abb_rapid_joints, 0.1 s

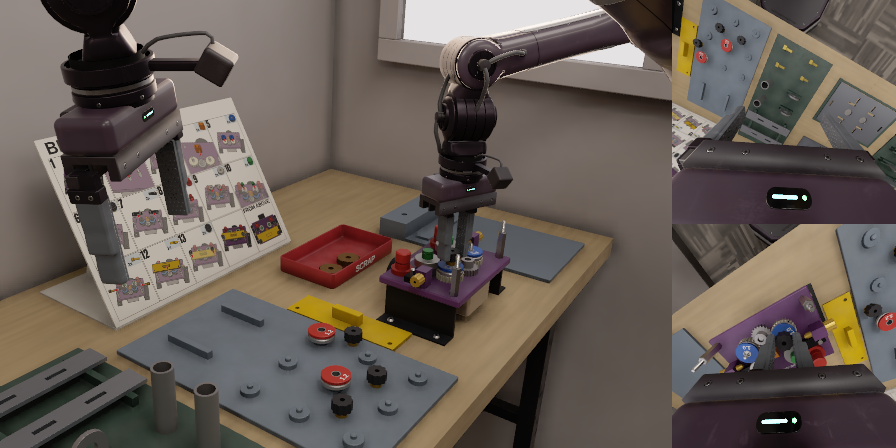R joints 85 52 -101 98 -76 -5 160, 472 -256 110, 0 0 -100, 41 91 0, 24. L joints 132 43 -137 90 -71 37 152, 523 286 304, -4 -14 -99, -36 92 -11, 110. Torso joints 846. Base. Camera 85 652 541, 51 -77 -38, -82 -57 3
T_ROB_R: MoveAbsJ [84.7,52.0,-100.6,98.0,-75.6,-5.4,159.7], vmax, fine, tool0;
T_ROB_R: g_MoveTo 24.3;
T_ROB_L: MoveAbsJ [132.3,42.8,-136.8,90.0,-70.7,37.0,152.0], vmax, fine, tool0;
T_ROB_L: g_MoveTo 110.0;
Set_torso [846.3];
Set_base [0.0,0.0,0.0];

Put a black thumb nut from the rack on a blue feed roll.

T_ROB_R: MoveAbsJ [84.7,52.0,-100.8,97.8,-75.5,-5.3,157.9], vmax, fine, tool0;
T_ROB_R: g_MoveTo 34.3;
T_ROB_L: MoveAbsJ [132.3,42.7,-136.8,90.0,-70.7,37.1,152.1], vmax, fine, tool0;
Set_base [0.0,-0.1,0.0];
